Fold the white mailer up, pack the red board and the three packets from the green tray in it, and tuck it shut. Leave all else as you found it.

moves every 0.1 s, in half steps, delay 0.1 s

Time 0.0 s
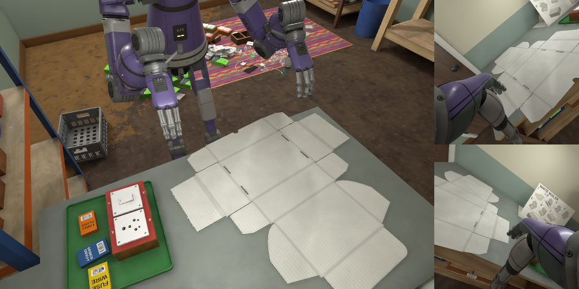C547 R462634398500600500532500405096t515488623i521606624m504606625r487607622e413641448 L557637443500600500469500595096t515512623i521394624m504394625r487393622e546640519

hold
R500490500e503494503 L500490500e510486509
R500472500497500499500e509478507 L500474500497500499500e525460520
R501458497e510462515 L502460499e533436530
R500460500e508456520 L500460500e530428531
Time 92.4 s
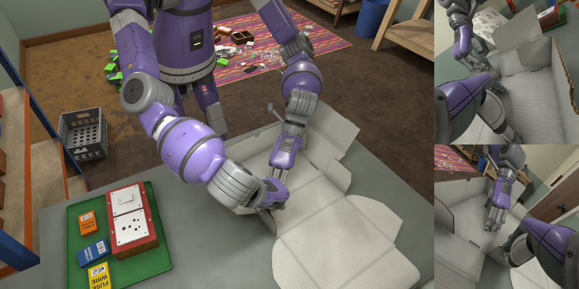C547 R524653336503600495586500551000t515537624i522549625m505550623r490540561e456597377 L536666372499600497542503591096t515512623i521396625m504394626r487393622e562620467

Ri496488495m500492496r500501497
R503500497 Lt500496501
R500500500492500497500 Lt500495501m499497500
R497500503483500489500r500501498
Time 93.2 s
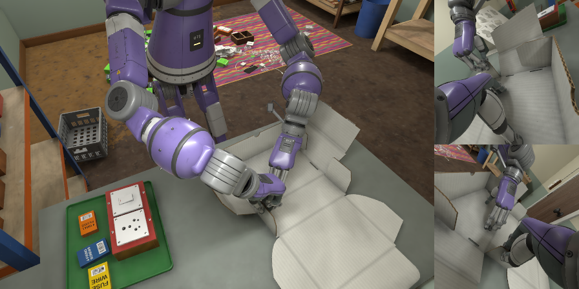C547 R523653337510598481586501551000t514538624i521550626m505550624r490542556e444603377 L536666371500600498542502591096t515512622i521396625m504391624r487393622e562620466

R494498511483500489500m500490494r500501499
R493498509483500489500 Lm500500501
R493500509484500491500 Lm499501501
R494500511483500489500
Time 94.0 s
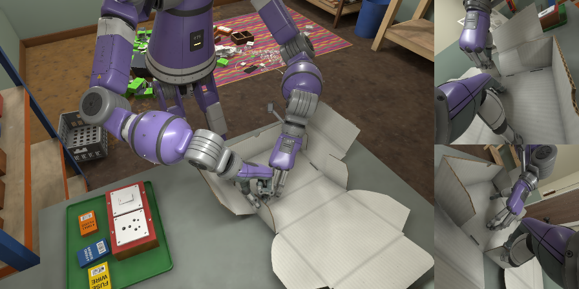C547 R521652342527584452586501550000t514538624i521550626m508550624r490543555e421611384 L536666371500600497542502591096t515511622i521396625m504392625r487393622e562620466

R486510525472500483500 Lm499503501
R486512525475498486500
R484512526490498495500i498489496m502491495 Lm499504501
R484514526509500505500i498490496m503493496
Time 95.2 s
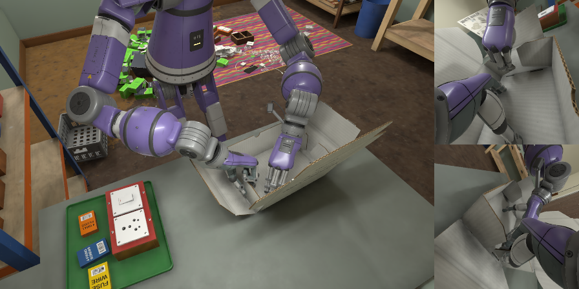C547 R513659355522590462587500550000t512537624i524550626m508549623r490543555e415612387 L536666371500600497542503591096t515511622i521396625m504392625r487393622e562620466

R496518506500498500500
R499514503501500502500t509526489i497490496 L501518504
R498512501 L503486507m499508502
L504442511t502496502
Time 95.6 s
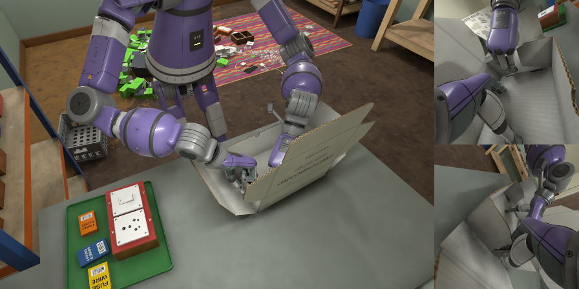C547 R513660356523589461586500551000t512537624i524550626m508549623r490543555e415613387 L536666371500600497542503591096t515511622i521396625m504392625r487393622e562620466

L504432505t500501500m500503500
Rt510527488m497489494 L503464501t499504500m501496499
Lm501494498
hold
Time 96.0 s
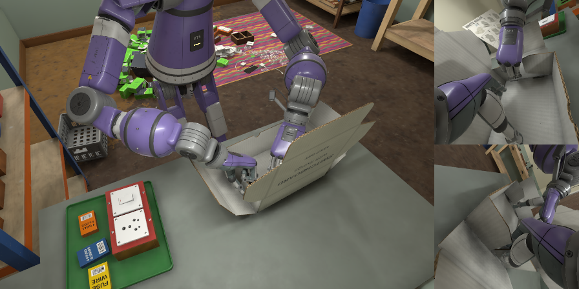C547 R513660356523589461586500550000t513537624i523550626m508549623r490543555e415613387 L537656373500600499542501591096t516509623i521396625m503398626r487393622e565617466

Lt500501500
L498500501t500499500i500501500m500501500r500501500
R498512501499502503500 L493476516497494499500t500494501i500507500m500507500r500506500
R499514503497502503500 L489442537491488495500t500488501i500511500m500513500r500512500
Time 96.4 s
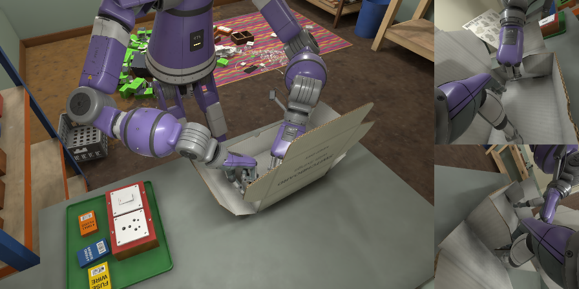C547 R513660356522589460587501550000t513537624i523550626m507549623r490543555e415613387 L536654374500600499540501592096t515511623i521399626m504396625r487395622e566617467

R499516503495504504500t511527488m498490495 L485430555489484494500t500486501i500509500m500512500r500511500
R499516503493504503500 L486438568490480497500i500510500m500512500r500511500e525500553
R499516503493504503500 L489462582499480503500i500512500m500512500r500511500
R500514500493504505500 L496486589505480507500t500498499i500511500m500512500r500511500
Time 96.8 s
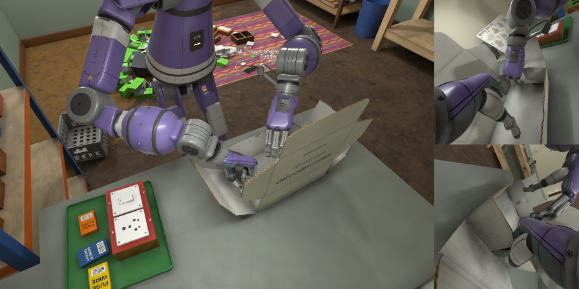C547 R513661356521586454588504548000t513537624i524550626m507549623r490543555e414614388 L534641388503600493528506596069t515496626i521413626m504412625r487410622e571618478

R500514500493504505500 L500518577507482508500t500499498i500510500m500511500r500512500
R500514500491504504500 L502548555507486506500t500493499i500505500m500505500r500505500
R500514500495504504500 L504552522504494505500t500489500i500504500m500504500r500505500
L509540496t500494500i500501500m500501500
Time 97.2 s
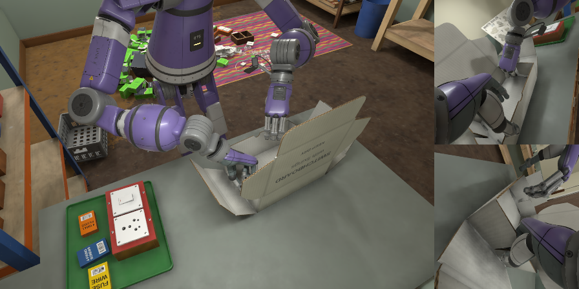C547 R513662357518584449589508546000t514537624i524550626m507549623r490543555e414615389 L534647400500600496518504598056t515492624i521422626m504421625r487420622e571620489

L513522480t500494500i500505500m500504500
Rt511527488 L514510475t500498500i501500500m500501500
R497510497 L506500489t500496500i500503500m500501500r500503500
Rt512528487 L498498505i500498500m500499500
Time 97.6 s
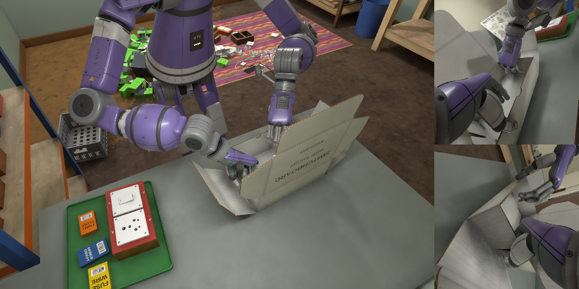C547 R513662357518584449589509545000t514537624i524550626m507549623r490543555e414615389 L536651397499600496518504598047t515486624i521424626m504424625r487422622e571621489

L491488516r500500499
L488472520r500498500
L489446517r500498500
L491422514
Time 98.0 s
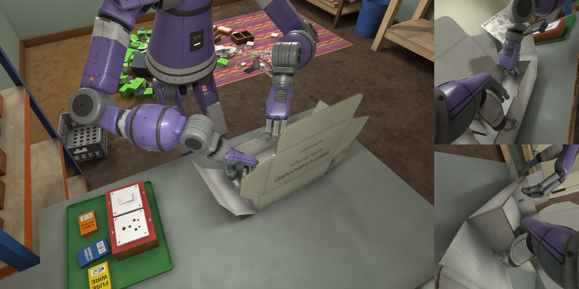C547 R513662357518584449589509545000t514537624i524550626m507549623r490543555e414615389 L534646400499600496518504598046t515484625i521423626m504423625r487422621e571620490

L507418512499500498500
L532430511497500499500
R499510498 L564448509495500498500
L588464511492500497500
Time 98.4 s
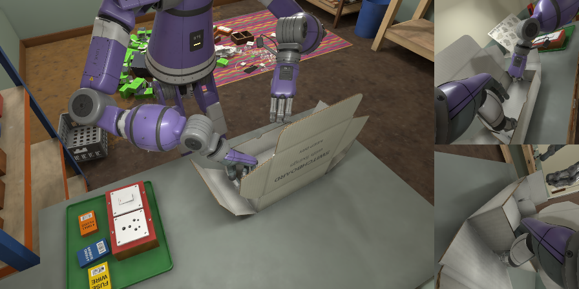C547 R513662357518584449589509545000t515537624i524550626m507550623r490543555e414615389 L540629403500600494518506598046t515484625i521423626m504423625r487422622e578613490

L599474511492500497500
L599478511492500497500
L598484513492498497500
L597492518492498497500
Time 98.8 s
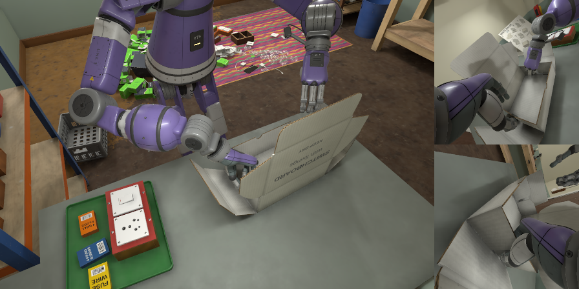C547 R513662357518584449589509545000t515537624i524550626m507550623r490543555e414615389 L561624405503599488518512598046t515484625i521423626m504423625r487422622e584605502

L598502524493498498500
L596512531496498500500
L593516534496496501500
L594516536496496500500
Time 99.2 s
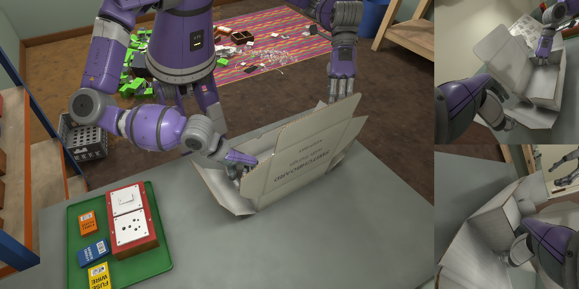C547 R513662357518584449589509545000t515537624i524550626m507550623r490543555e414615389 L582625411503599483516516597046t515484625i521423626m504423625r487422622e586597515

L566512526497496499500
L530506510
hold
hold
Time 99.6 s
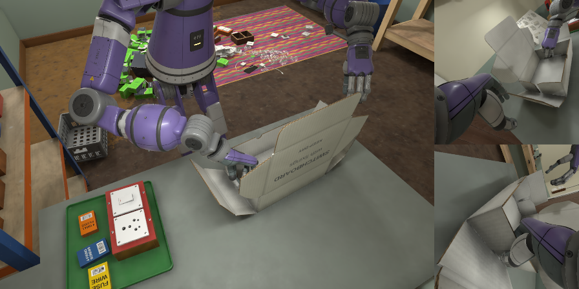C547 R513662357518584449589509545000t515537624i524550626m507550623r490543555e414615389 L591627415504598482514517597046t515484625i521423626m504423625r487422622e586595519

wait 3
L499500498
hold
L499500498
hold
hold
L494546496496500501500
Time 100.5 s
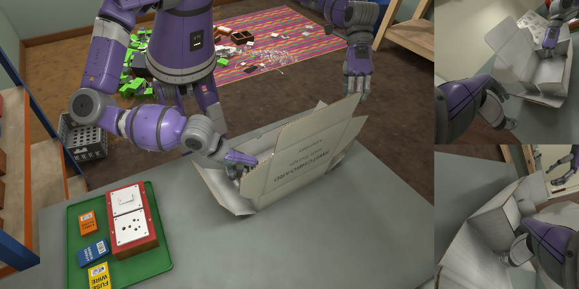C547 R513662357518584449589509545000t515537624i524550626m507550623r490543555e414615389 L591627415504598482514517597046t515484625i521423626m504423625r487422622e586595519

L486584492490502502500
L478576487488510503500
L469546480486520501500
L464522473486528501500
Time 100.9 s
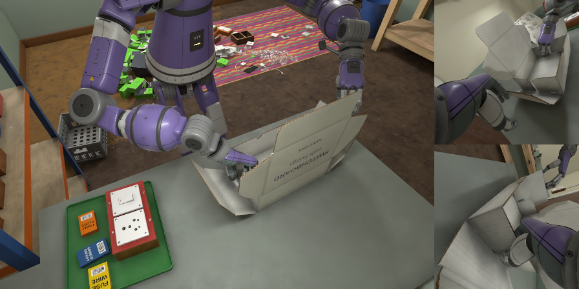C547 R513662357518584449589509545000t515537624i524550626m507550623r490543555e414615389 L587640412501597475519524595046t515484625i521423626m504423625r487422622e582602519

L461512472486532501500
L460504470484534502500
L460502470484534504500
L467500472485534506500
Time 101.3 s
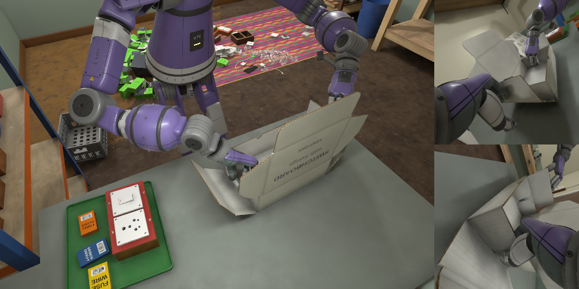C547 R513662357518584449589509545000t515537624i524550626m507550623r490543555e414615389 L578642406493593465540535585046t515484625i521423626m504423625r487422622e580608513

L471500475485536506500
L473500474486534508500
L470502473487534510500
L470504473488534509500i501499500
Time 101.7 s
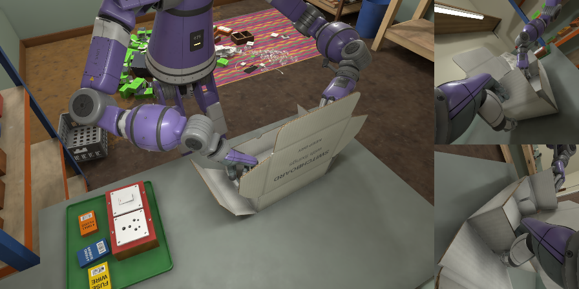C547 R513662357518584449589509545000t515537624i524550626m507550623r490543555e414615389 L571641400478588459558546568045t515484625i521424625m504423625r487422622e577614503

L474504472488534509500
L480506476490532508500i501498500
Rt512528487i498491497m498491496 L484510481494530507500
L487512484496528506500
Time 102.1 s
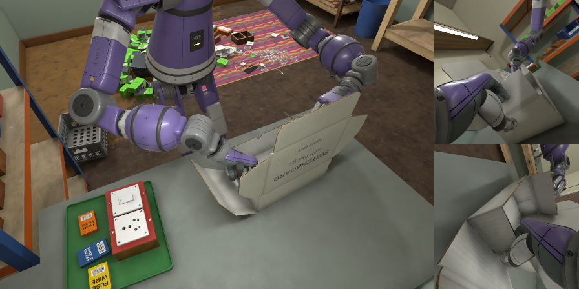C547 R513662357518584449589509545000t515537624i524550626m507550623r490543555e414615389 L566642396464583458568554550045t515484625i521424625m504423625r487422622e575616493

L487514484496526506500
Rt510528487m502495498 L483520485498516505500i500498500
L480528488499506503500
L484532491499500496500
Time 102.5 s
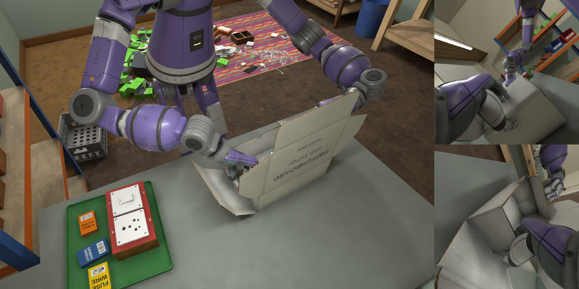C547 R513662357518584449589509545000t516538624i525550626m504550624r490543555e414615389 L562645392452580463572560535046t515484625i521422625m504423625r487422622e572617480

Rm501492496 L489530494500498489500i499499500
Rt509527487m500491495 L493528492502496478500
L493526492503496469500
Rm498489494 L493522494500494468500i500501500
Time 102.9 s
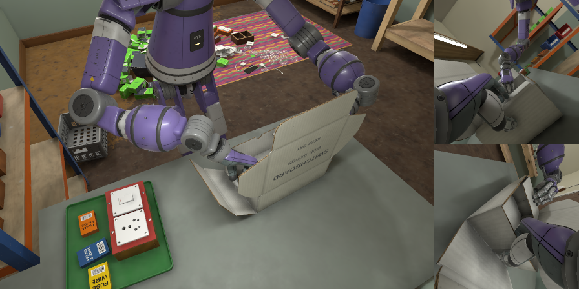C547 R513662357518584449589509545000t517538624i525551626m507550624r490543555e414615389 L560651391462584462578552536047t515484625i521421625m504422625r487422622e572618482

L495518493497494471500
Rm500491495 L496518495499494475500i500502500
Rt509527487m503495498 L496518495499494475500t499500500i500503500e509496518
L498514494499494475500
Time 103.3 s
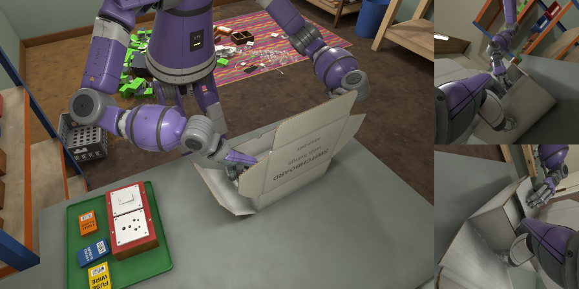C547 R513662357518584449589509545000t517538624i525551626m505550624r490543555e414615389 L559655390481590460585535539048t515484625i521420625m504423625r487422622e573618486

Rm499490495 L502510493499494477500i501503500
L503508490500494478500i501503500
L501510491499492477500
Rt507526487i496490496m501491495 L496514495498490473500
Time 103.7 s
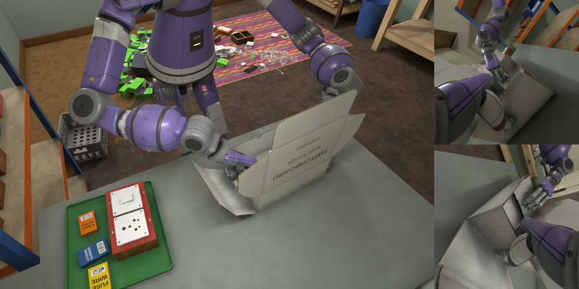C547 R513662357518584449589509545000t517538624i525551626m504551624r490543555e414615389 L560657388499591460588519543047t515484625i521422625m504423625r487422622e574617488

L491516499498490473500
L494510500499494481500t500499500
Lt501499500
Li499501501
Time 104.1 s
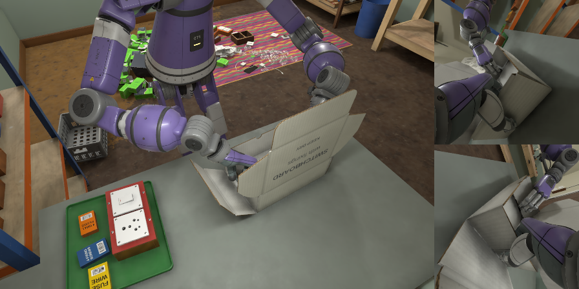C547 R513662357518584449589509545000t517538624i524551626m506550624r490543555e414615389 L560660388516590459588506548047t514485625i521423625m504423625r487422622e574617489

hold
Rt507531485i496488495m499488493r500500501 Lm500503500r500503500
Rt508536480i495485493m499486491 L501504502498498494500i500500499m500505500r500505500
R497504499t508537479m499485491 L502504506496496491500r500505500
Rm497484491 L503504507497496493500m500505500r500505500
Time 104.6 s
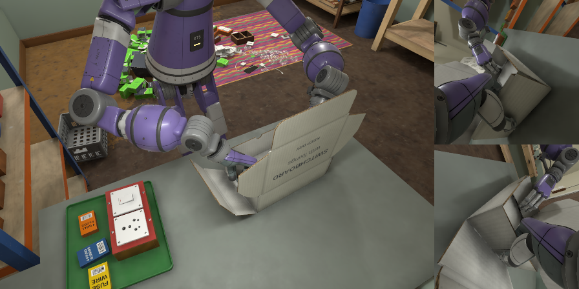C547 R513662356518584449589509545000t517538624i525550625m507550623r490543556e414615389 L560660388519589458588504548045t515484625i521423626m504426625r487425622e574617491

R499502498i494487494m498485491 L507506506499498496500m500502500r500505500
L509508507500498496500t500492499i500505500r500502500
R499502498i495485494 L511506506i500504500
Rt507536480i498480491 L510506505501500497500t500492499i500505500m500503499r500501500
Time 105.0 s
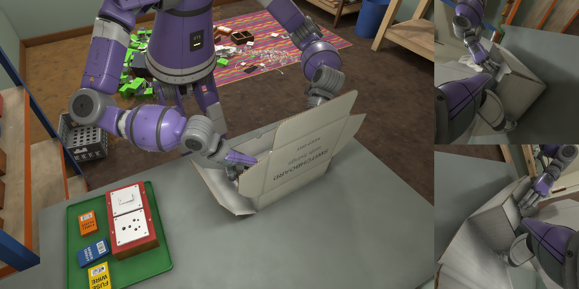C547 R513662357517584449589509545000t517539624i518551626m507550624r490543556e415615389 L561661389523588458587501550040t515480624i521423625m504427626r487430622e574617493

L510506505501498497500t500495499i500505499m500504499r500502500
Ri496483493m498484490 L509504505
Ri496487494
R497504499t505537480i495488495 Lt500498500i500505500
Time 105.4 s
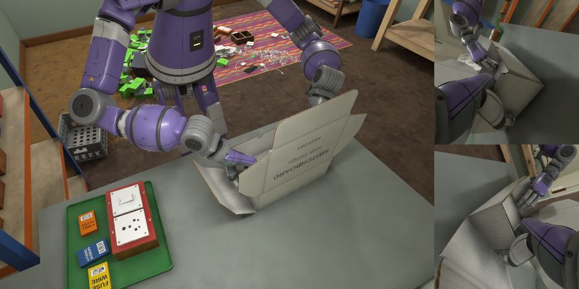C547 R513662356517584449589509545000t518538624i525550625m507550624r490543556e414615389 L562661390524588458586500550034t515474623i521424625m504427625r487431622e574617493

Ri494490496 L503502501t500496500i500507500m500505499r500502500
Lt500495499m500506499
Rt504536480i495486494 Lt501494499i500509499m500507499r500503500
Ri495485493 Lt501493498i500509498
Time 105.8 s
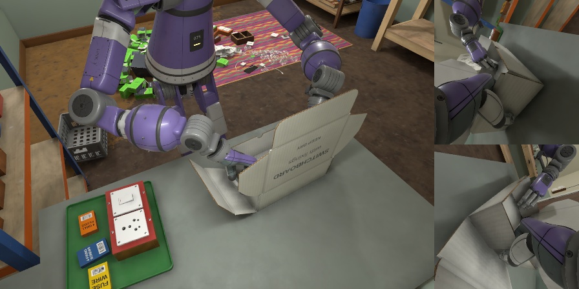C547 R513662357517584449589509545000t518539624i524551626m506551624r490543556e414615389 L562662390524588458586500550029t515472623i521426626m503429625r487432622e574617493

R499504498500502500500 Lt501492498i500510498m501507498r500503500
Ri494487495 Lt501490498i500510498m501507498r500503499
Rt504535480i496485493 Lm501507498r500503499
Lt501488497i500510498m500507498r500504499
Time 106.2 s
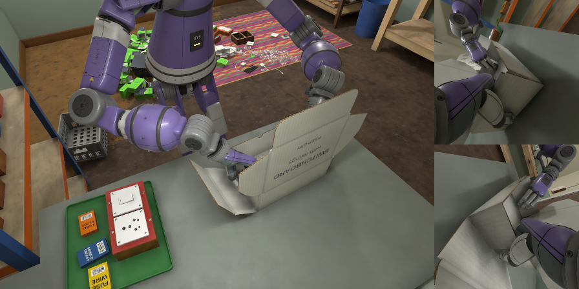C547 R513662357517584449589509545000t518539624i524551626m506551624r490543556e414615389 L563662390524588458586500550026t515470623i521428625m504431625r487434622e574617493

Lt501487496i500511498m500508498r500503499
Rt503536480i494489495 Lt501486496i500512498m500509498
Lt502484495r501503499
Lt502483495i499512497m500509497
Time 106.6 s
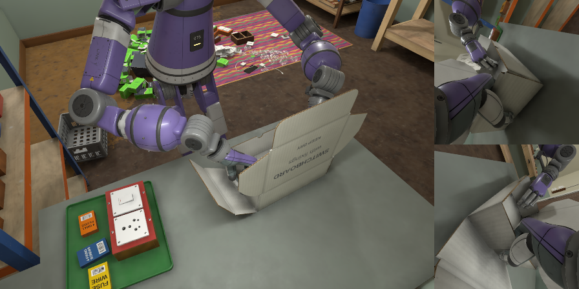C547 R513662356517584449589509545000t518539624i527550626m506551624r490543556e414615389 L563662390524588458586500550024t515470623i521430625m504432626r487435622e574617493

Ri494487495 Lt502482495i499513497m500509497
Lt502481494m500510497r500503499
Lt503480493i499514496
Rt503535481i495485494 Lt503479493i499515496m501511497r500503499
